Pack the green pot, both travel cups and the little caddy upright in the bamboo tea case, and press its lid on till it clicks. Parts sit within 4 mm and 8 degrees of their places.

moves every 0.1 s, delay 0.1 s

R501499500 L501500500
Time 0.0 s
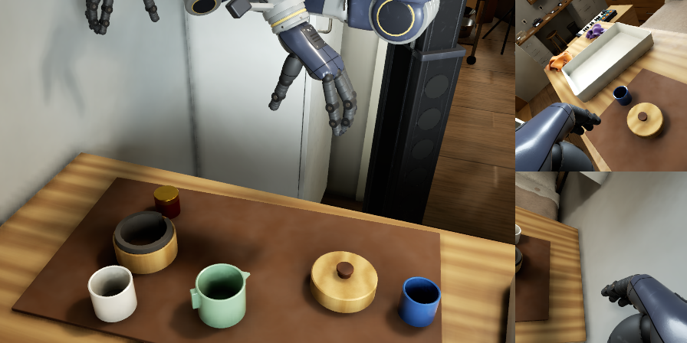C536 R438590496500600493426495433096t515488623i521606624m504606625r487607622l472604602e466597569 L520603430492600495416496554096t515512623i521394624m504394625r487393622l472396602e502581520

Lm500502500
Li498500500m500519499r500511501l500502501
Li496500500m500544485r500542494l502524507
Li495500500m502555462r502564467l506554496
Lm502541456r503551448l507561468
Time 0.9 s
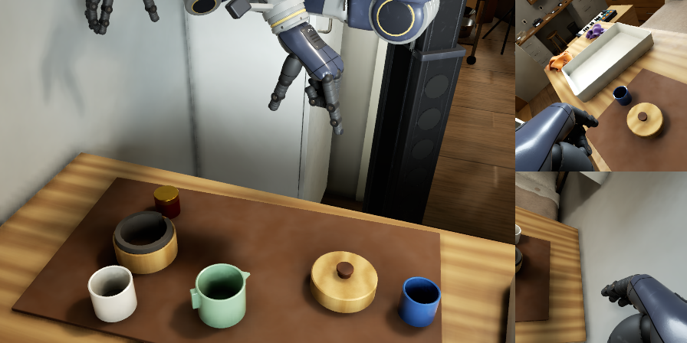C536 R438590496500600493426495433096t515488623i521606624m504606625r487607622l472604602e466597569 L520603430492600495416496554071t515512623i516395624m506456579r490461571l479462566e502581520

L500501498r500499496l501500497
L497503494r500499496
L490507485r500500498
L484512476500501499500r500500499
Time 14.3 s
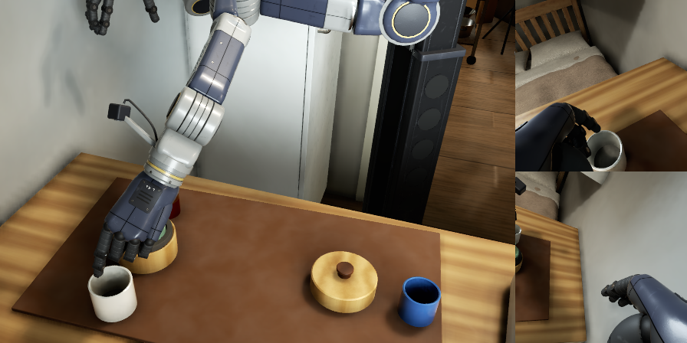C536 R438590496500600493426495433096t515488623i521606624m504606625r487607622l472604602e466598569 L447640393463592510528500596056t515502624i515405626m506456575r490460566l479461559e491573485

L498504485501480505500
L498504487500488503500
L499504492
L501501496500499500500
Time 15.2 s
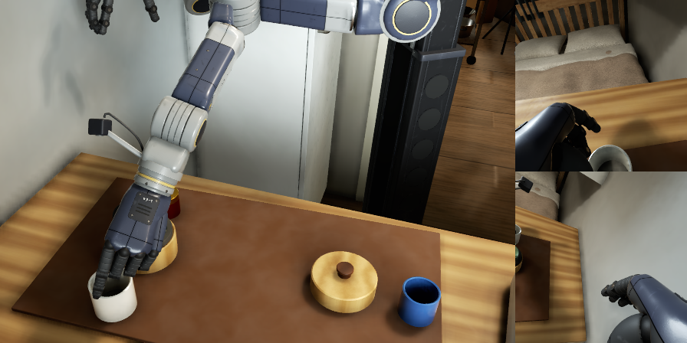C536 R438590496500600493426495433096t515488623i521606624m504606625r487607622l472604602e466597570 L445642386456590501503500600056t515502624i515405626m506456575r490460566l479461559e491576484

L502506501
L502512501
L501516501e500509496
L501514501e500506496
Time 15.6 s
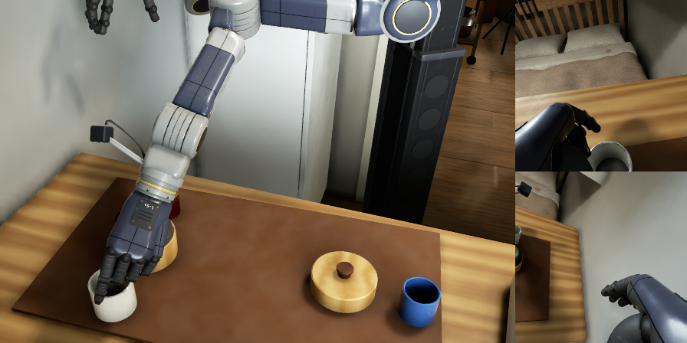C536 R438590496500600493426495433096t515488623i521606624m504606625r487607622l472604602e466597570 L445646386456590501503500600056t515502624i515405626m506456575r490460566l479461559e491578484

L501509501
L501504501
hold
hold
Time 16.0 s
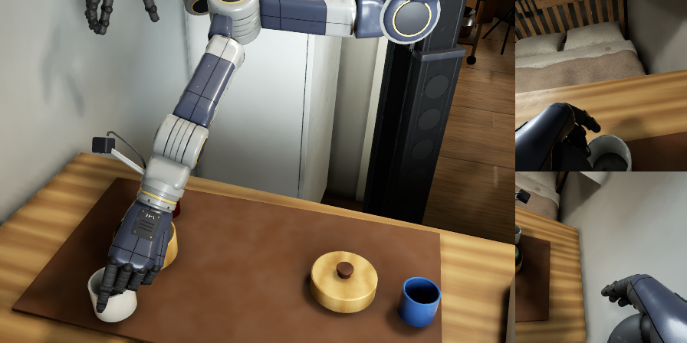C536 R438590496500600493426495433096t515488623i521606624m504606625r487607622l472604602e466597569 L445650386456590501503500600056t515502624i515405626m506456575r490460566l479461559e491580483

Lt500494500i500503499
Lt500487500i500510499
Lt500487500i500511500
Lt500496500i500503500m500500499
Lt500493500i500506500m500500498r500500499l500499499
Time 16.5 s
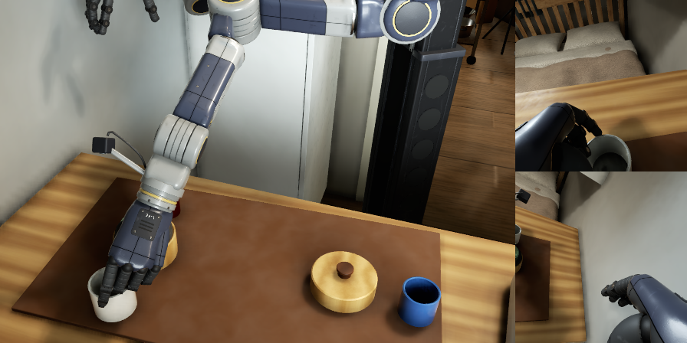C536 R438590496500600493426495433096t515488623i521606624m504606625r487607622l472604602e466597569 L445650386456590501503500600042t515492624i515414625m506456575r490460566l479461559e491580483

Lt500488500i500512500m500500497r500500497l501500497
Lt501485500i501514500m500500497l501499497
L502496501t501484499i501515499m500500497r500500497
L502491501m500500497r500500497l501499498
L501484501i501515499m500500497l500500498
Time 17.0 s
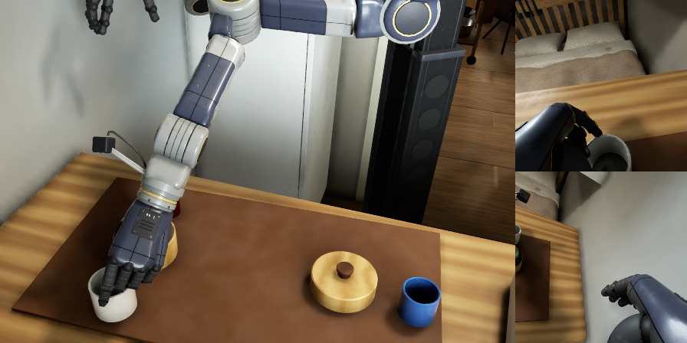C536 R438590496500600493426495433096t515488623i521606624m504606625r487607622l472604602e466597570 L445650386456590501503500600040t515490625i515415625m506456571r490459563l479460556e491580483

L501479501m500500497r500500497l500500498
L502481500
L502488500m500500497r500499497l500499498
L501494501
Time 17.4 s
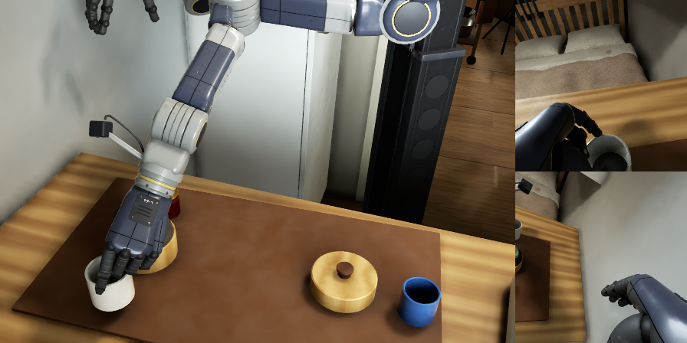C536 R438590496500600493426495433096t515488623i521606624m504606625r487607622l472604602e466597569 L445643386456590501503500600040t515490625i515415625m506456568r490460560l479460554e491576484

Lm500500497r500499498l500499498
L501498501
Lm500499498r500499498l500499499
hold
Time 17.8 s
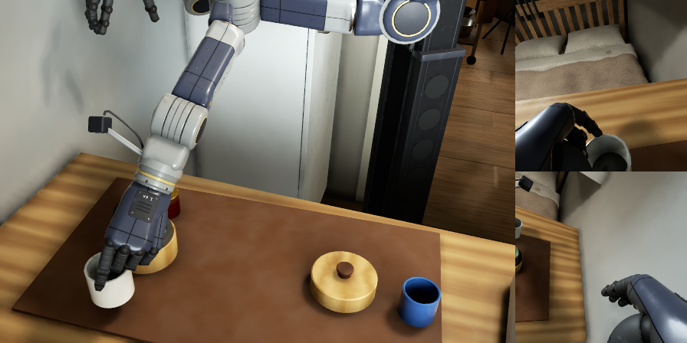C536 R438590496500600493426495433096t515488623i521606624m504606625r487607622l472604602e466597569 L445641386456590501503500600040t515490625i515415625m506456564r490459557l478459552e491576485

L501494501
L501489502e500491499
L502480505e501488506
L504474511500499501500e502487514
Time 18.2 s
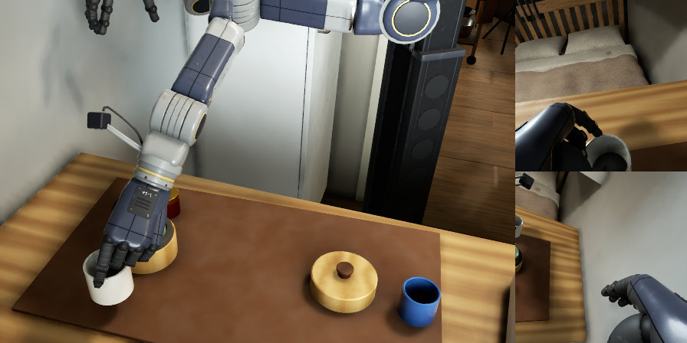C536 R438590496500600493426495433096t515488623i521606624m504606625r487607622l472604602e466597570 L445639387456590501503500600040t515490625i515415625m506455563r490458556l478458551e491574485

L507473525500497500500e504487526
L510476537500495500500e508489541
L512486545500494500500e511495545
L512495547500495500500e514502546
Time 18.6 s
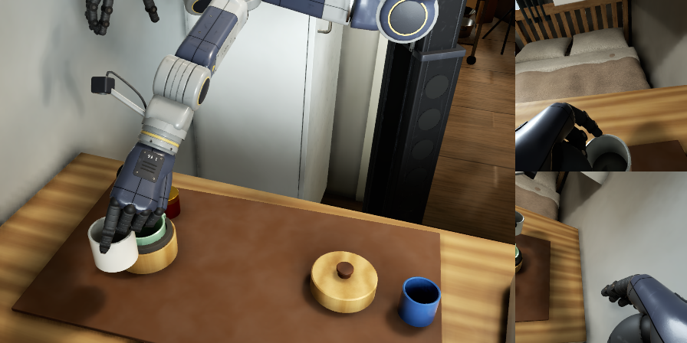C536 R438590496500600493426495433096t515488623i521606624m504606625r487607622l472604602e466597570 L448629396456590499499500600040t515490625i515415625m506455563r490458556l478458551e493568496

L510501541500496500500e515505541
L509504533500497499500e513505530
L507505521e508505517
L504505511
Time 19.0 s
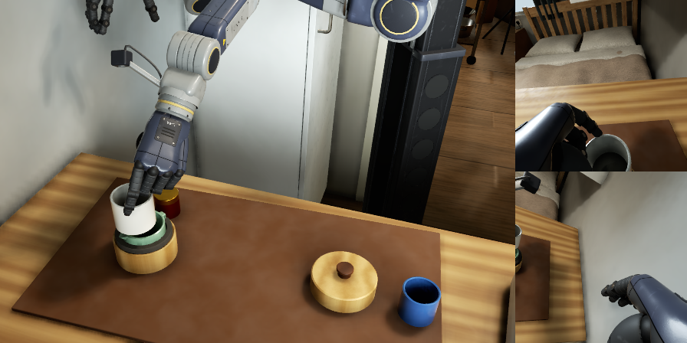C536 R438590496500600493426495433096t515488623i521606624m504606625r487607622l472604602e466597570 L452628414456590496493501600040t515490625i515415625m506455563r490458556l478458551e499568514

L502503504
L501501502
hold
hold
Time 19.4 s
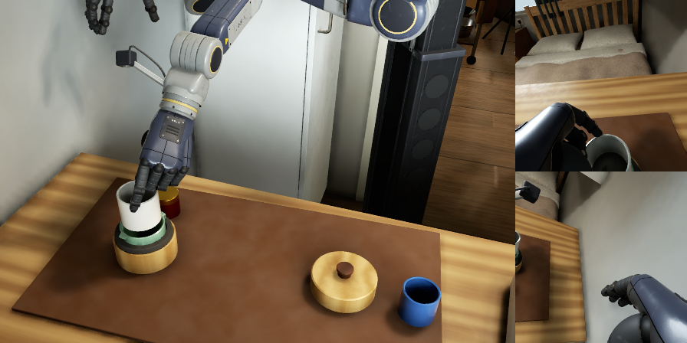C536 R438590496500600493426495433096t515488623i521606624m504606625r487607622l472604602e466597570 L452630416457590496493500600040t515490625i515415625m506455563r490458556l478458551e500570517

L501501500
L501504500
L501506500
L501508500
L501510501
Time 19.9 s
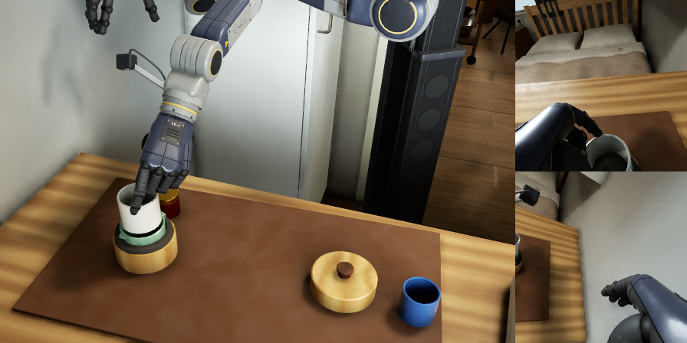C536 R438590496500600493426495433096t515488623i521606624m504606625r487607622l472604602e466597570 L452632416457590496493500600040t515490625i515415625m506455563r490458556l478458551e500571517

L501512501
L501515501
L502518500e498508497
L502517500
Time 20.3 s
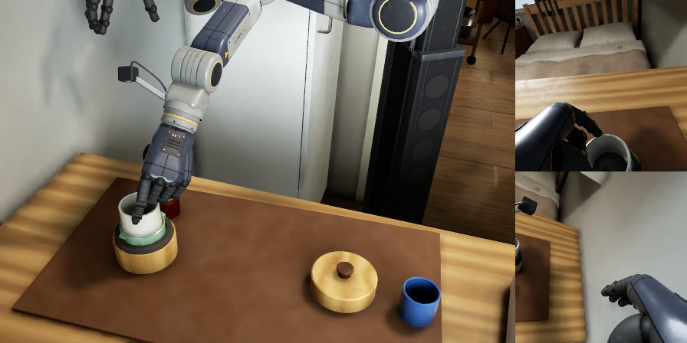C536 R438590496500600493426495433096t515488623i521606624m504606625r487607622l472604602e466597570 L452637417457590496493500600040t515490625i515415625m506455563r490458556l478458551e500574516

L501513500
L501509500
L501505501
hold
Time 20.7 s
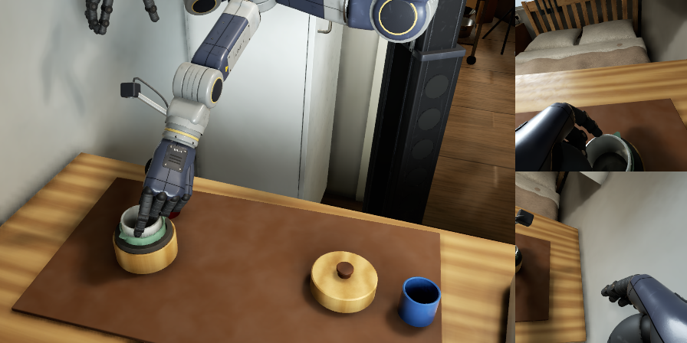C536 R438590496500600493426495433096t515488623i521606624m504606625r487607622l472604602e466597570 L452644417457590496493500600040t515490625i515415625m506455563r490458556l478458551e499577516

hold
L502499500
hold
hold
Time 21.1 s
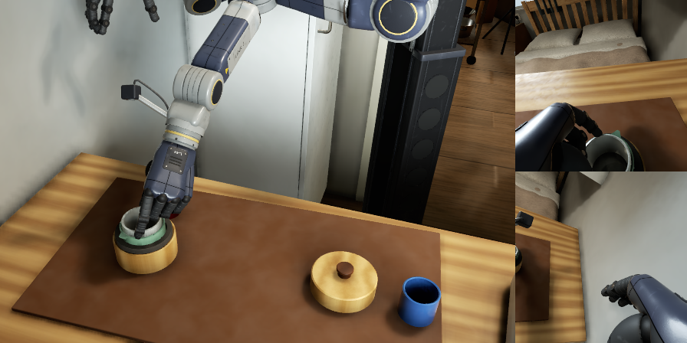C536 R438590496500600493426495433096t515488623i521606624m504606625r487607622l472604602e466597570 L452645417457590496493500600040t515490625i515415625m506455563r490458556l478458551e499578516

L501499500
hold
Lt501492500i500508500
Lt499500500i500501500
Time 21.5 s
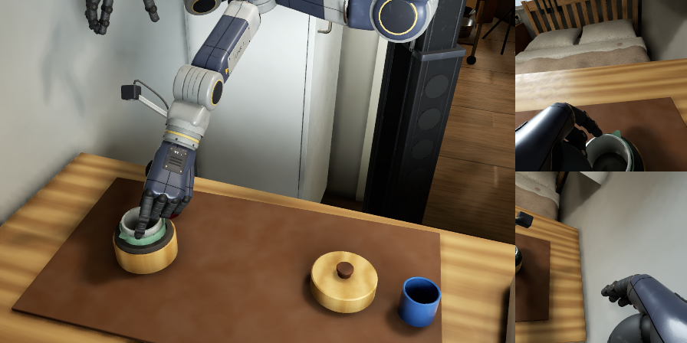C536 R438590496500600493426495433096t515488623i521606624m504606625r487607622l472604602e466597570 L452645417457590496493500600040t515490625i515415625m506455563r490458556l478458551e499578516

Lt500502500i500499500
Lt500503500i500497500
Lt500503500i500496500
Lt500507500i500493500m500501503r500501502l500501501
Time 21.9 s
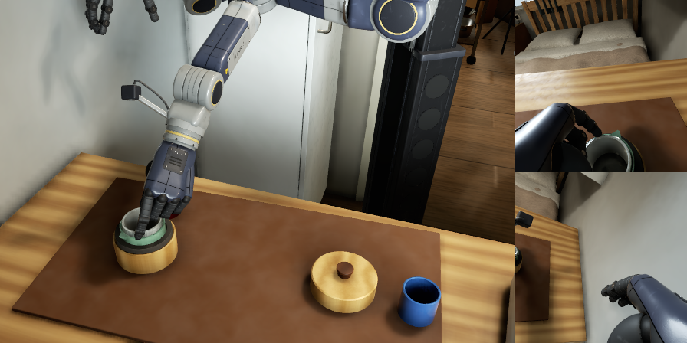C536 R438590496500600493426495433096t515488623i521606624m504606625r487607622l472604602e466597570 L452645417457590496493500600043t515493625i515413625m506455563r490458556l478458551e499578516

Lm500500506r500503503l500500503
Li500497500m500500506r500501506l500501503
Lm500500506r500501504l501502506
Lm500501505r500500503
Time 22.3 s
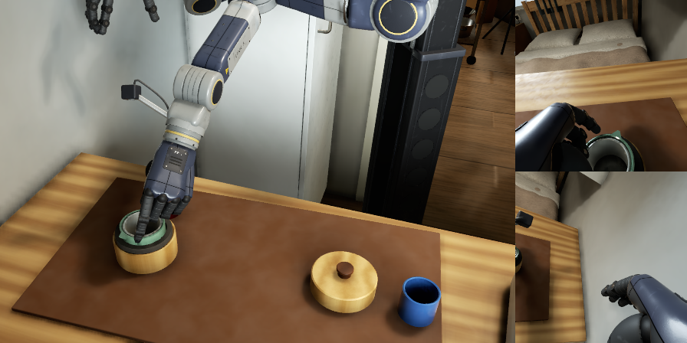C536 R438590496500600493426495433096t515488623i521606624m504606625r487607622l472604602e466597570 L452644417457590496493500600052t514499625i515407625m506456567r490460558l478459553e499578516

L503498500m500501504r500500502l500500503
L507494499r500500502l500500502
L516490496501499501500r500500502
L530489492m500500501r500500502
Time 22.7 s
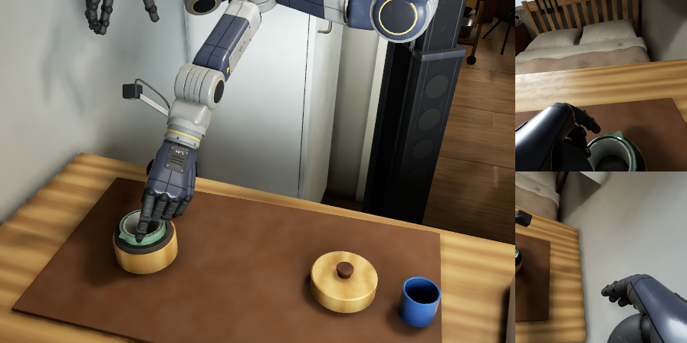C536 R438590496500600493426495433096t515488623i521606624m504606625r487607622l472604602e466597570 L453643416457590496493500600053t515499625i515407625m506457573r490460563l478460558e499577516

L541490488500496500500r500500502e499491498
L548492486500492499500e499494499
L551495486500488499500t500499500i500502500e499497498
L552497486500485499500t500494501i500507501m500500499r500500499l500500499e498496496
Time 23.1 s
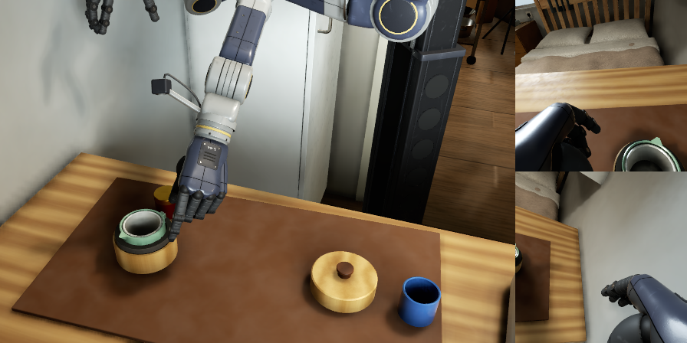C536 R438590496500600493426495433096t515488623i521606624m504606625r487607622l472604602e466597570 L469639412457590494486500599053t515499625i515407625m506457574r490460565l478461559e499573515

L552498486500483499500t500499500i500502500m500499500r500500501l500500501e497496494
L553498486501482499500t500494500i500506500m500500499r500500499l500500499e495495491
L553500486501482499500t500502500i500499500m500500501r500500501l501500501e494499487
L552500486500482499500t500495500i500506500m500500499r500499499l501500499e493498486
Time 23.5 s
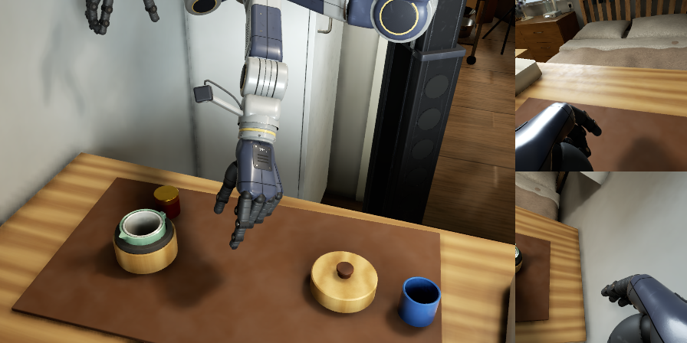C536 R438590496500600493426495433096t515488623i521606624m504606625r487607622l472604602e466597570 L492638405460590484462500593047t515496625i515411626m506456574r490460566l478461559e498572513

L551500486500482499500t500502500i500497500m500500501r500500501l500500501e493500481
L552499486500482499500e492500477
L552500486501483500500t500503499
L551500486501483500500
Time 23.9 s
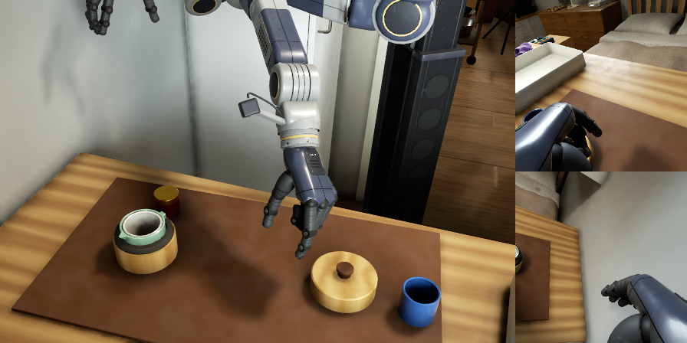C536 R438590496500600493426495433096t515488623i521606624m504606625r487607622l472604602e466597570 L514639399467591475439500579046t515495625i515411626m506456574r491460566l479461559e495572505

L552502486500482499500
L552502486500482499500e493504464
L552502486501483499500e494502459
L551503486501485499500e497506456
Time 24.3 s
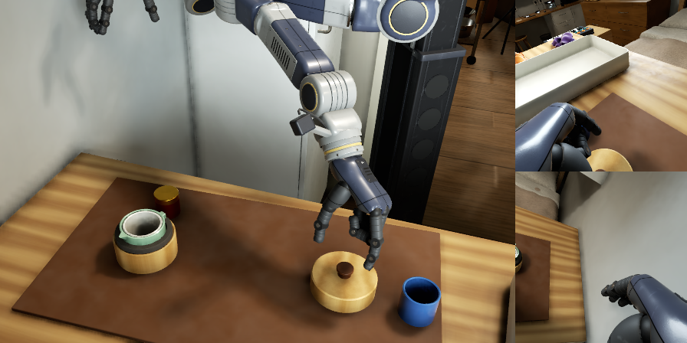C536 R438590496500600493426495433096t515488623i521606624m504606625r487607622l472604602e466597570 L537639392475591468420499560049t515497624i515410626m506456575r490460566l478461560e491573491

L549505487500489500500
L545507488500493500500
L535507491500496500500
L522507495
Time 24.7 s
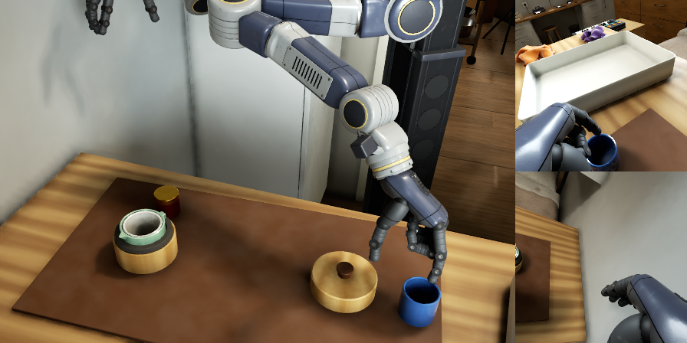C536 R438590496500600493426495433096t515488623i521606624m504606625r487607622l472604602e466597570 L558642386481592465411499545049t515497624i515410626m506456575r490460566l478461560e491579471

L511506499
L504503501
hold
L501499501
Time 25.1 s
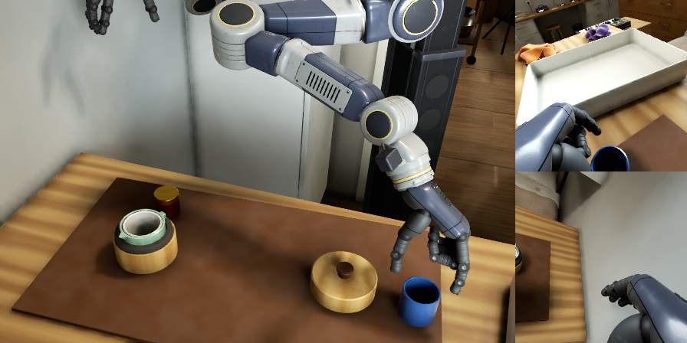C536 R438590496500600493426495433096t515488623i521606624m504606625r487607622l472604602e466597570 L564644384481592465410499544049t515497624i515410626m506456575r490460566l478461560e493584465

hold
L501501501
L501504501
L501508501499500499500
L500513500
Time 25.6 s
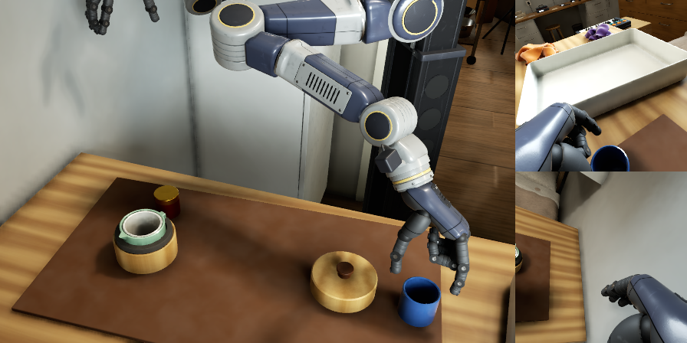C536 R438590496500600493426495433096t515488623i521606624m504606625r487607622l472604602e466597570 L564645384482592465410499544049t515497624i515410626m506456575r490460566l478461560e493584465

L500514500
L501510501
L501506502
hold
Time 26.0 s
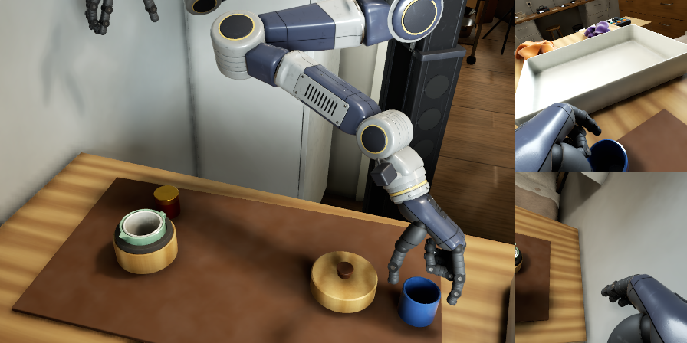C536 R438590496500600493426495433096t515488623i521606624m504606625r487607622l472604602e466597570 L564650384482592464410500544049t515497624i515410626m506456575r490460566l478461560e493589466

hold
Lt500495500i500502499
Lt500487500i500510499
Lt500487500i500511500
Lt500498500i500502500
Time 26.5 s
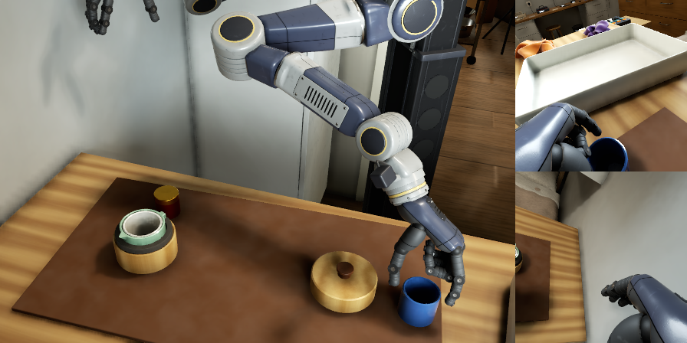C536 R438590496500600493426495433096t515488623i521606624m504606625r487607622l472604602e466597570 L563651384482592464410500544042t515492624i515413625m506456575r490460566l478461560e493589467

Lt500496500i500505500m500500498r500500499l501500499
Lt501490499i501510499m500500497r500500497l501500497
L501499500t501485499i501515499m500500497
L501495500m500500497r500500497
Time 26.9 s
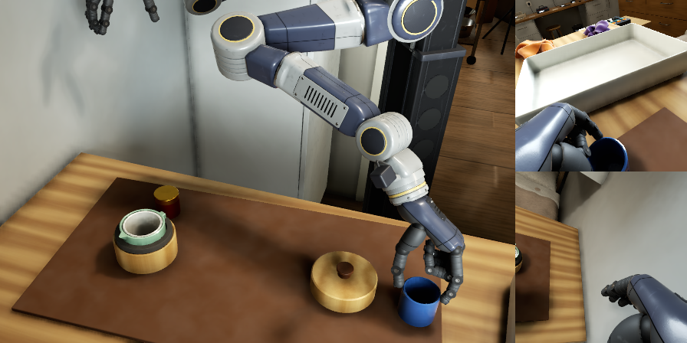C536 R438590496500600493426495433096t515488623i521606624m504606625r487607622l472604602e466597570 L563651384482592464410500544034t515487624i515419625m506456574r490460566l479461559e493589467

L501491501t501484498i501515498m500500497r500500497l500500498
L501485501m500500497l500500498e497483499
L501480502m500500497r500500497l500500498e498479498
L501482501m500500497r500500497l501499498e498484500
